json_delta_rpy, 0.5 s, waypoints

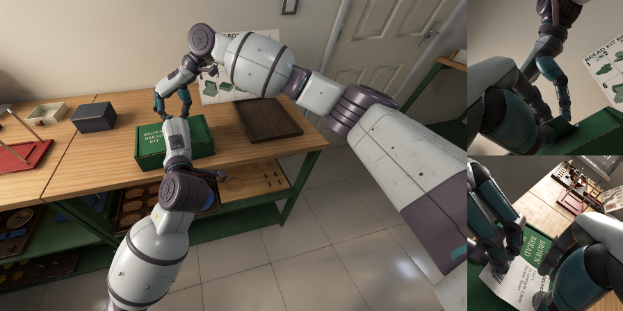R 788 58 961, 0 9 -100, -7 99 9, 24, tips 21 35 153, 30 80 155, 6 80 154. L 712 48 957, 83 10 -54, -54 -7 -84, 0, tips 22 -49 152, 29 -65 153, 6 -66 153. Base. Camera 232 -18 1324, 67 -16 -73, -23 -97 0

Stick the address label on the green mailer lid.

{"right": {"position": {"x": 0.0, "y": 0.0, "z": -9.0}, "rotation": {"roll": 0.6, "pitch": 0.1, "yaw": -0.3}, "grip": 0.21, "thumb": {"thumb_x": 0.2, "thumb_y": -0.4, "thumb_z": 0.0}, "index": {"index_x": 0.0, "index_y": 0.0, "index_z": -0.2}, "middle": {"middle_x": 0.0, "middle_y": 0.1, "middle_z": 0.0}}, "left": {"position": {"x": 0.1, "y": 0.0, "z": 0.0}, "rotation": {"roll": 0.5, "pitch": -0.1, "yaw": -0.5}, "thumb": {"thumb_x": 0.7, "thumb_y": -8.4, "thumb_z": -3.2}, "index": {"index_x": -0.4, "index_y": 7.4, "index_z": -2.5}, "middle": {"middle_x": 0.3, "middle_y": 3.3, "middle_z": -1.5}}, "base": {"forward": -0.1, "left": 0.2, "turn_left": 0.0}}
